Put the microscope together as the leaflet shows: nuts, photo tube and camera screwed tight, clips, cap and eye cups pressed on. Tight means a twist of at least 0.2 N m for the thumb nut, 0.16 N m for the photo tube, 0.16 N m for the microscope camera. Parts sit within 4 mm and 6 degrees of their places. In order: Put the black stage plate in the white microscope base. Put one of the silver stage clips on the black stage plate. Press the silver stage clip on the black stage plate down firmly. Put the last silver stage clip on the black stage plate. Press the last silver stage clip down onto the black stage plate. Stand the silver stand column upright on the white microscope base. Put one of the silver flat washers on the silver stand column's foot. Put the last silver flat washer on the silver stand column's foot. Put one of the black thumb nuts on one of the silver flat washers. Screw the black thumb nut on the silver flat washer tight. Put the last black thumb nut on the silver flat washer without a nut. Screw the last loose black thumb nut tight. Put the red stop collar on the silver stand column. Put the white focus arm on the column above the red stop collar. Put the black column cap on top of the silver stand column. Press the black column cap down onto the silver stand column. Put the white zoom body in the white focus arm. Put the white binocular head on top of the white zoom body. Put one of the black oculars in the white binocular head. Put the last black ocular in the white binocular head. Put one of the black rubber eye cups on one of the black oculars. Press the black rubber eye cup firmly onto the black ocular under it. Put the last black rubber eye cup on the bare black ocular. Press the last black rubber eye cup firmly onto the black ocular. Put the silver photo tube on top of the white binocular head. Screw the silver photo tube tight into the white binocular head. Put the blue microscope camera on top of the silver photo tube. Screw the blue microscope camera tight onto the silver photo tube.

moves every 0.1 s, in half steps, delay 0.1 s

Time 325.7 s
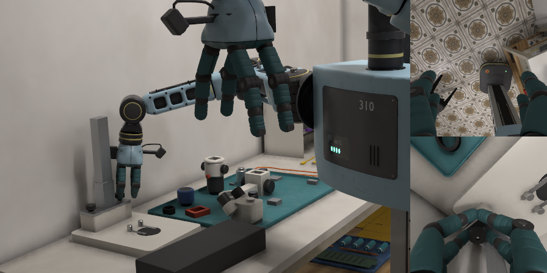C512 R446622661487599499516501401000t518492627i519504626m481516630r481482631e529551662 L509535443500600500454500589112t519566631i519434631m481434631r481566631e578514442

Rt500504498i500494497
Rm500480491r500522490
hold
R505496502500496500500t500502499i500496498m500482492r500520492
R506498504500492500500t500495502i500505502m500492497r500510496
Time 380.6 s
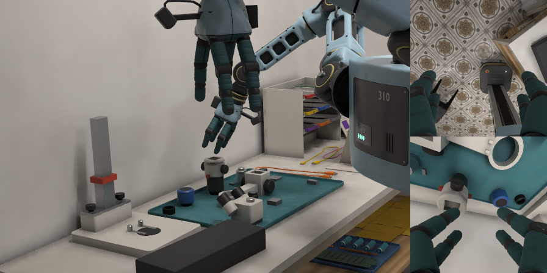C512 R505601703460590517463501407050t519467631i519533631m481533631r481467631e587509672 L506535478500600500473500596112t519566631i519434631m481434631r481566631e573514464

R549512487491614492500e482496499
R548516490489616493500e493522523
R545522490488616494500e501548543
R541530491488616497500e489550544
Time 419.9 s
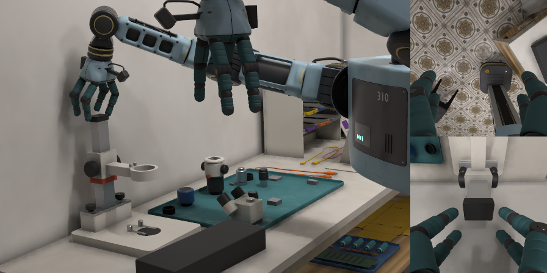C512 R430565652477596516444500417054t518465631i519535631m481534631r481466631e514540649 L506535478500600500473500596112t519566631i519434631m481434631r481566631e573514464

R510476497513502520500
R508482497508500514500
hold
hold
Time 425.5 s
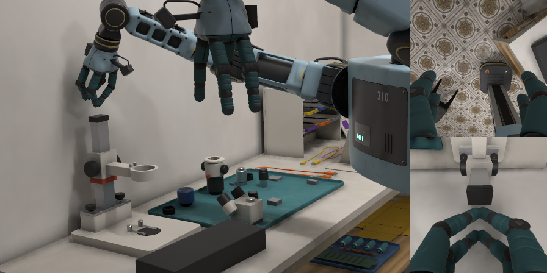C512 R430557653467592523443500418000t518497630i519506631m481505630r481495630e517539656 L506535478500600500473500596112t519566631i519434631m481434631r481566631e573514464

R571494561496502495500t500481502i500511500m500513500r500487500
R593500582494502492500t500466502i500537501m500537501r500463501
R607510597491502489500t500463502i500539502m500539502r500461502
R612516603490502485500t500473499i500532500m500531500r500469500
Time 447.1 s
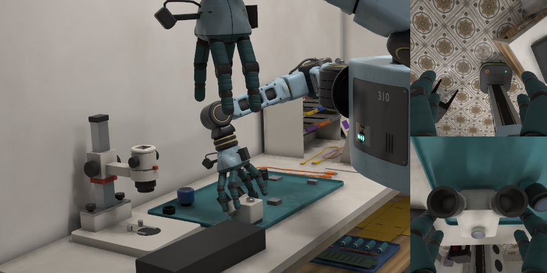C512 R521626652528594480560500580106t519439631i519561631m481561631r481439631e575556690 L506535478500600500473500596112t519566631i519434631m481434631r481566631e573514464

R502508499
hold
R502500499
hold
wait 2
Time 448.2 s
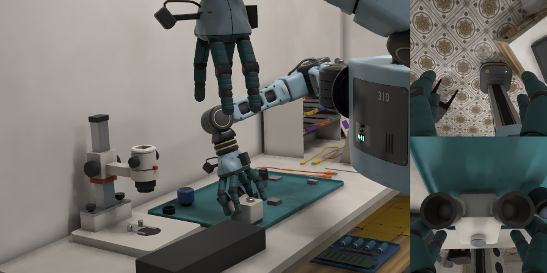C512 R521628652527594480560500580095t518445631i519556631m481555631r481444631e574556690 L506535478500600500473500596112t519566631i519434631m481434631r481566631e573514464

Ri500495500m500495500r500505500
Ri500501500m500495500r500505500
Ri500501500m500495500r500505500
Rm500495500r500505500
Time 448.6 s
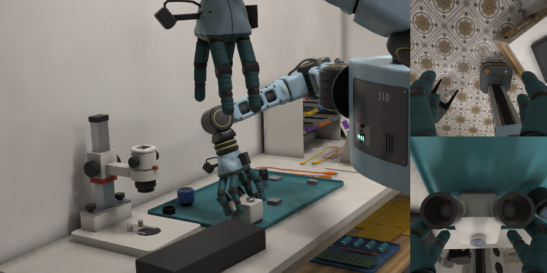C512 R521628652527594480560500580094t518445630i519554631m481550631r481450631e574556690 L506535479500600500473500596112t519566631i519434631m481434631r481566631e573514464

Rm500495500r500505500
Rm500495500r500505500
Rm500495500r500505500
Rm500495500r500505500
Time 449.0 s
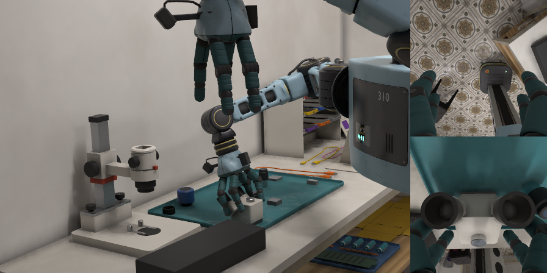C512 R521628652527594480560500580094t518445630i519555631m481544631r481455631e574556690 L506535478500600500473500596112t519566631i519434631m481434631r481566631e573514464

Rm500495500r500505500
Rm500495500r500505500
Rm500495500r500505500
Rm500495500r500505500
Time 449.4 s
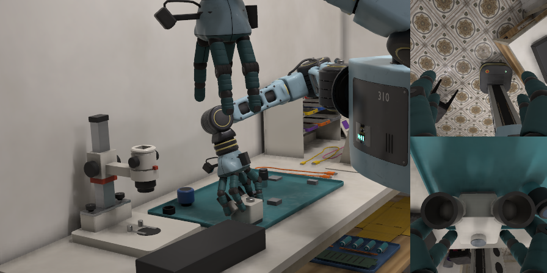C512 R521628652527594480560500580094t518445630i519555631m481539631r481461631e574556690 L506535478500600500473500596112t519566631i519434631m481434631r481566631e573514464

Rm500495500r500505500
Rm500495500r500505500
Rt500507501i500491501m500492499r500508499
Rt500520501i500472500m500475494r500525494
Rt500532499i500455496m500460486r500540486
Rt500535498i500450493m500456482r500544482
hold
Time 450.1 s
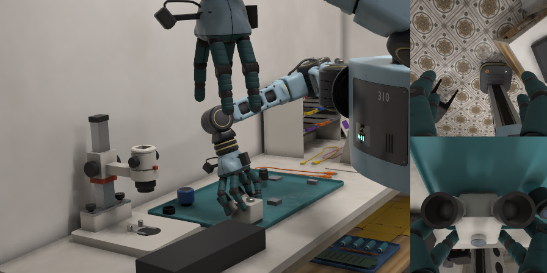C512 R521628652527594480560500580088t518448631i519552631m481534631r481466631e574556690 L506535478500600500473500596112t519566631i519434631m481434631r481566631e573514464

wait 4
R500498500
hold
hold
R501482502
R503466500e510506500
R502452499e510506500
R503448498e510508500
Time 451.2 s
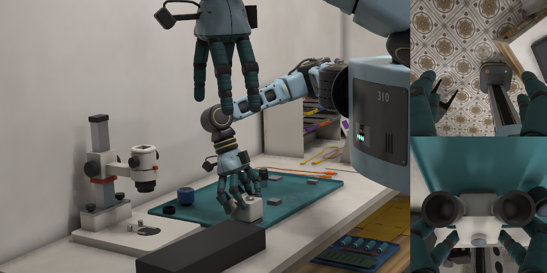C512 R521627652527594479560500580088t518448631i519552631m481534631r481466631e575556690 L506535479500600500473500596112t519566631i519434631m481434631r481566631e573514464

R503462498e506502501
R502476499
R502488499
R502492499
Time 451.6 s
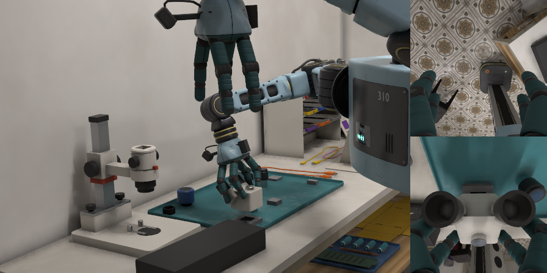C512 R521620652527594480560500580088t518448631i519552631m481534631r481466631e576557690 L506535478500600500473500596112t519566631i519434631m481434631r481566631e573514464

hold
hold
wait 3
R502496496
hold
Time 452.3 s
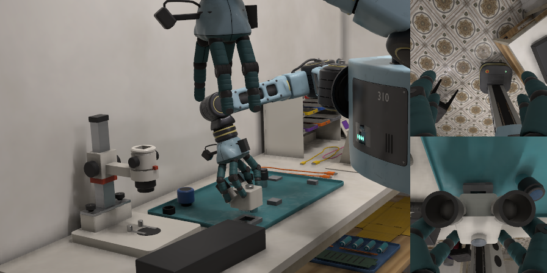C512 R521620652527594480560500580088t518448631i519552631m481534631r481466631e576557690 L506535479500600500473500596112t519566631i519434631m481434631r481566631e573514464

hold
hold
R492478483500490500500
R479462463500474500500
R460450440501448502500
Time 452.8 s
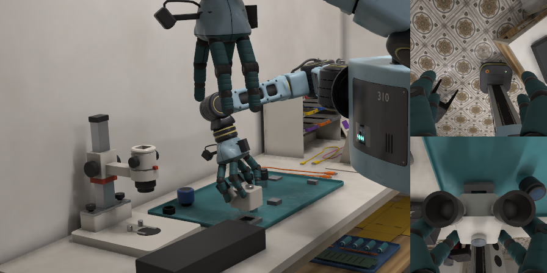C512 R521619651528594480559500581088t518448631i519552631m481534631r481466631e575557690 L506535479500600500473500596112t519566631i519434631m481434631r481566631e573514464

R448446421501424502500
R444444412500406500500
R445442414500398500500
R452440423500394500500
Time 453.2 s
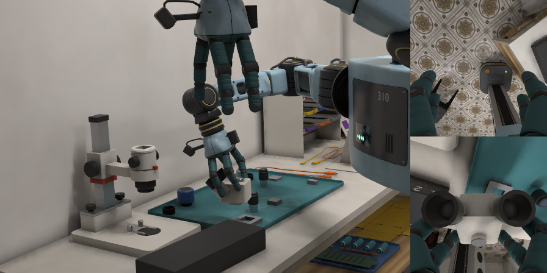C512 R512611640533594492525500597088t518448631i519552631m481534631r481466631e557555688 L506535479500600500473500596112t519566631i519434631m481434631r481566631e573514464

R455436433498392501500e392470440
R461432444498392501500e411468445
R463430456500392500500
R466428463500392500500
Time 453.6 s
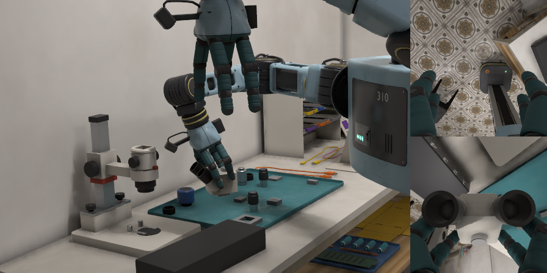C512 R504602629532594512464500593088t518448631i519552631m481534631r481466631e538551679 L506535478500600500473500596112t519566631i519434631m481434631r481566631e573514464

R467426468500392500500
R471422472500392500500e466456463
R470420478500392500500e479444470
R466420483500392500500e490442477
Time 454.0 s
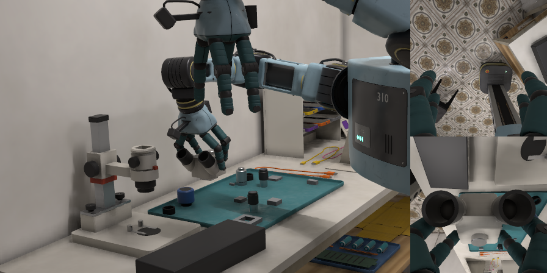C512 R497590624518594528416500554088t518448631i519552631m481534631r481466631e529546672 L506535478500600500473500596112t519566631i519434631m481434631r481566631e573515464

R460420488500392500500e500444484
R451422496500392500500e511444491
R441424503501392502500e516454498
R429434513501390502500e518474506
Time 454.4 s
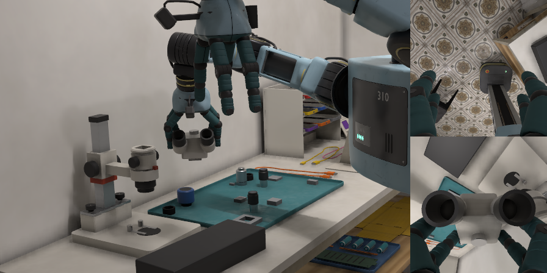C512 R490577621498594533400500494088t518448631i519552631m481534631r481466631e528536669 L506535478500600500473500596112t519566631i519434631m481434631r481566631e573514464

R417444524501392502500e516496513
R406458533501398502500e514504514
R401470539501412502500
R412486536501440502500
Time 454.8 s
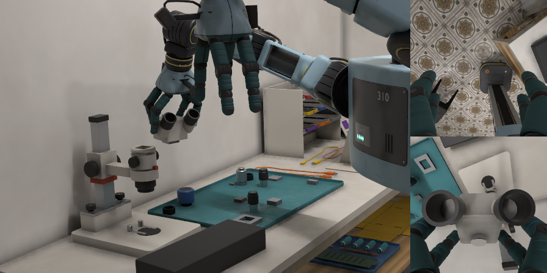C512 R476568624479594526423500437088t518448631i519552631m481534631r481467631e531534671 L506535478500600500473500596112t519566631i519434631m481434631r481566631e573514464

R429496530501468502500
R458500518
R481500508500496503500
hold
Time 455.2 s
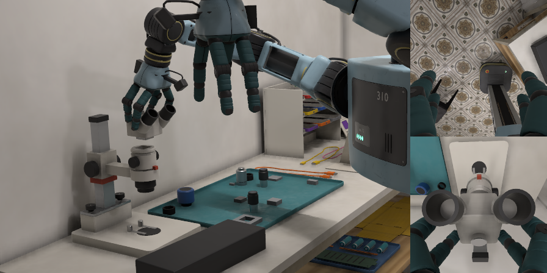C512 R462567630473594520442501418088t518448631i519552631m481534631r481467631e531534671 L506535479500600500473500596112t519566631i519434631m481434631r481566631e573514464

hold
hold
R504496499
R504500499499500498500
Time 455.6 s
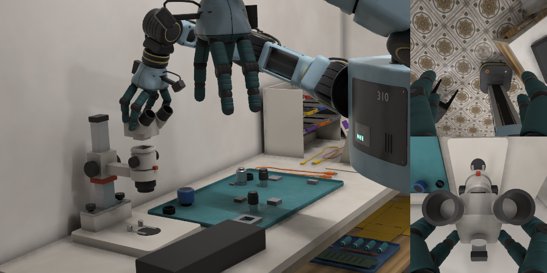C512 R462567630472594520443500418088t518448631i519552631m481534631r481467631e531535671 L506535478500600500473500596112t519566631i519434631m481434631r481566631e573514464

R503508500496500495500
R503514500495500494500
R500516500
R502512499
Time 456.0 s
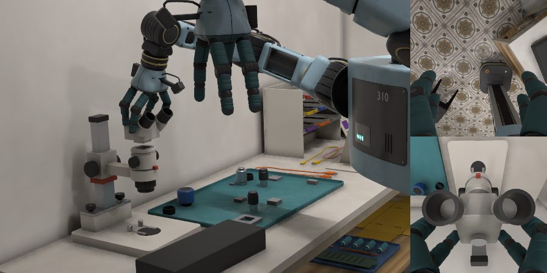C512 R461569630474595518443500418088t518448631i519552631m481534631r481467631e531535671 L506535478500600500473500596112t519566631i519434631m481434631r481566631e573514464

hold
hold
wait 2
Rt501532498i499451492m499456482r499542483
R504496499
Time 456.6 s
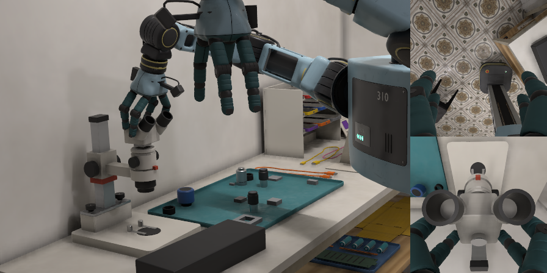C512 R461571630475595518443500418088t518448631i519552631m481534631r481466631e531536671 L506535478500600500473500596112t519566631i519434631m481434631r481566631e573514464

R504500499
R504504499
R504508499
R504510499
R504512499
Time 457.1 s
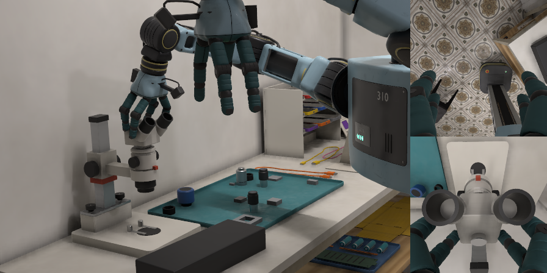C512 R461572630475595518443500418088t519448631i519552631m481534631r481466631e531537671 L506535478500600500473500596112t519566631i519434631m481434631r481566631e573514464

R504510499
R503506500
hold
hold
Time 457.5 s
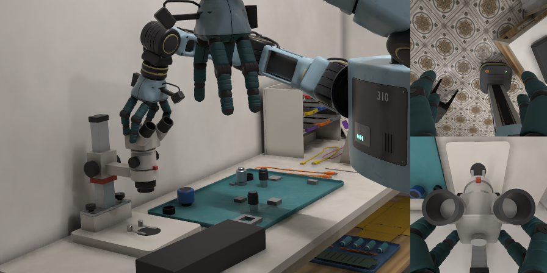C512 R461574630475595518443500418088t519448631i519552631m481534631r481466631e531537672 L506535478500600500473500596112t519566631i519434631m481434631r481566631e573514464

hold
R503502500t500525500i499463497m499466489r499533490
Rt500508501i500487501m500488498r500512498
Rt500499500i500501500m500501500r500499500
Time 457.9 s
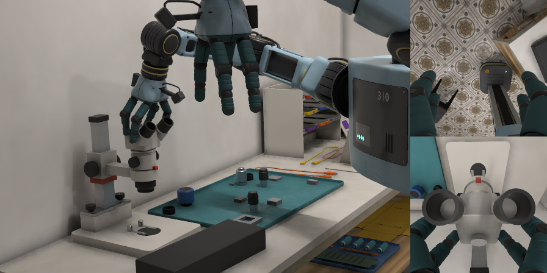C512 R461574630474595518443500418088t518448631i519552631m481534631r481466631e531537672 L506535478500600500473500596112t519566631i519434631m481434631r481566631e573514464

Rt500497500i500503500m500503500r500497500
Rt500495500i500504500m500504500r500495500
Rt500488500i500513500m500529499r500470499
Rt500488500r500472499
Rt500495500i500507500m500520499r500480499
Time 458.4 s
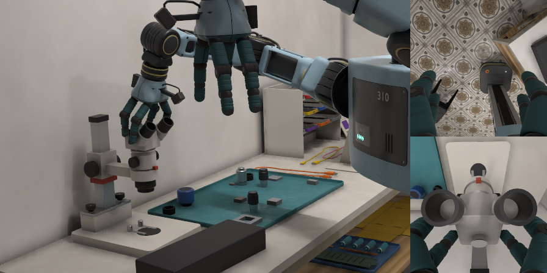C512 R461575630475595518443500418102t518441631i519559631m481543632r481457632e531538672 L506535478500600500473500596112t519566631i519434631m481434631r481566631e573514464

Rt500502500i500498500
R502498499i500495500m500501500r500499500
hold
hold
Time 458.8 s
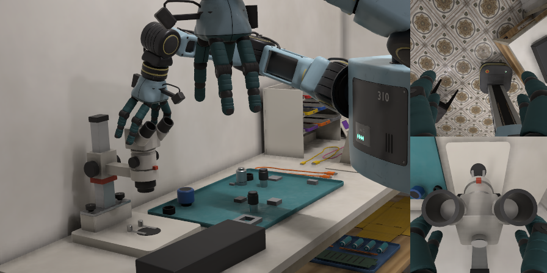C512 R461575630475595518443500418110t518437631i519564631m481563631r481438631e531538672 L506535478500600500473500596112t519566631i519434631m481434631r481566631e573514464

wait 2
R503492500
R503470500
R503444500
R503430500
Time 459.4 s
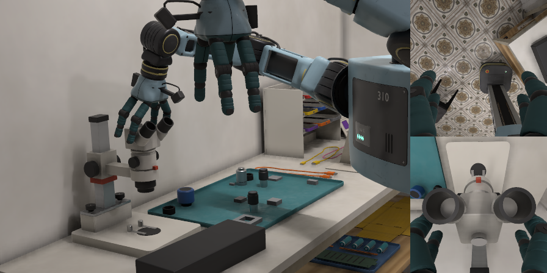C512 R461574630475595517443500418108t518438631i519562631m481563631r481438631e531537672 L506535478500600500473500596112t519566631i519434631m481434631r481566631e573514464

R502434499e495472484
R502454499
hold
hold
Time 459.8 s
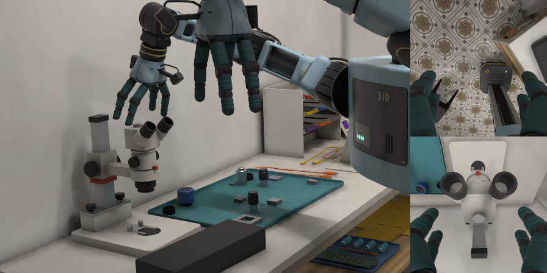C512 R461563630475595517443500418108t518438631i519562631m481563631r481438631e531533670 L506535478500600500473500596112t519566631i519434631m481434631r481566631e573514464

hold
hold
hold
R503480513t500507500i500494500m500493500r500506500
R505466532t500513500i500488500m500487500r500512500
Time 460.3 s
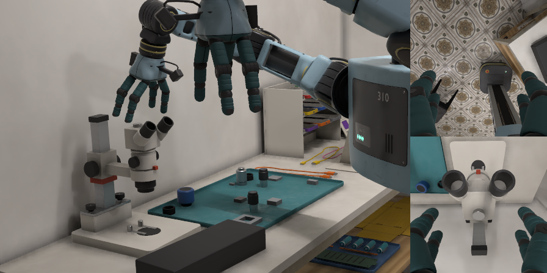C512 R461562630475595518443500418107t518438631i519561631m481562631r481438631e531533669 L506535478500600500473500596112t519566631i519434631m481434631r481566631e573514464

R507468571t500512500i500488500m500488500r500512500
R510484607t500512500i500489500m500488500r500512500
R509510638t500512500i500489500m500488500r500512500
R511530654t500512500i500489500m500488500r500512500
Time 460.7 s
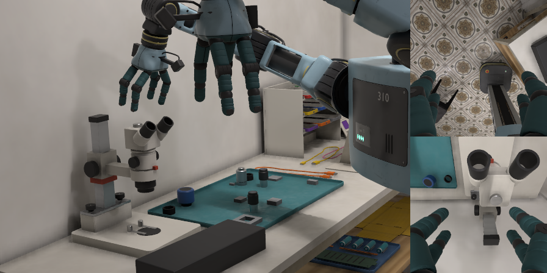C512 R462558643475595517443499418079t518454631i519548631m481548631r481452631e534535673 L506535478500600500473500596112t519566631i519434631m481434631r481566631e573514464

R517548657t500512500i500489500m500488500r500512500
R524560654t500511500i500489500m500488500r500512500
R535566648503502500500t500505500i500489500m500490500r500510500
R548568643503504500500t500504500i500495500m500495500r500505500
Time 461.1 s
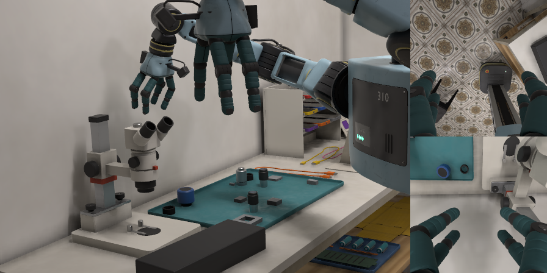C512 R464566668475595516443499418051t518468631i519535631m481534631r481466631e543544682 L506535479500600500473500596112t519566631i519434631m481434631r481566631e573514464

R567568633502520499500i500495500m500496500r500504500
R582570624499538496500t500505499i500494499m500493499r500507499e570568521
R598572609495558494500t500501500i500499500m500499500r500501500
R610576594494572492500i500499500r500501500
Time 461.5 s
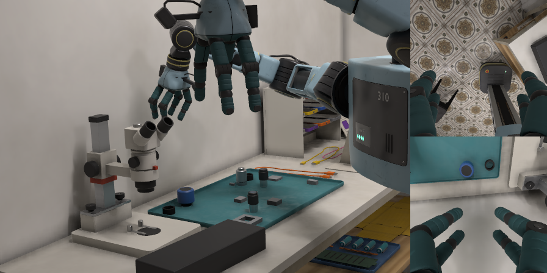C512 R475578691478596519433499426041t518472631i519529631m481528631r481472631e556556687 L506535479500600500473500596112t519566631i519434631m481434631r481566631e573514464

R621580583491582492500i500501500m500502500r500498500e585554507
R629580577491590492500r500499500e592528507
R634578573489594493500e601506505
R634576573488594494500e608484502
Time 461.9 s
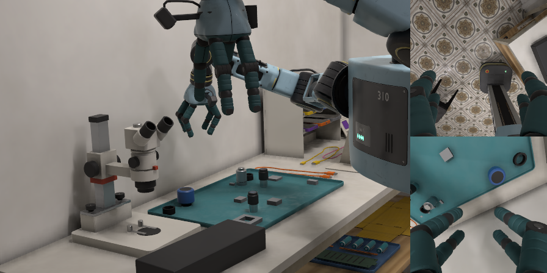C512 R495591705491597521407499464042t518471631i519529631m481529631r481471631e569566689 L506535478500600500473500596112t519566631i519434631m481434631r481566631e573514464

R631574573489588496500e602476497
R628572575490580497500e594484490
R627572578492564499500e586500483
R624574580494548499500e580512478
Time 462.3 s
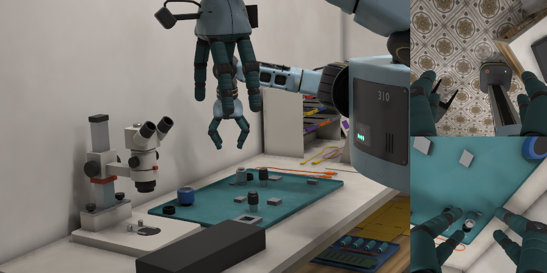C512 R517604718502599516401500513042t518471631i519529631m481529631r481471631e587563689 L506535478500600500473500596112t519566631i519434631m481434631r481566631e573514464

R616572577497530500500e568518477
R602566568
R576556552
R554544536
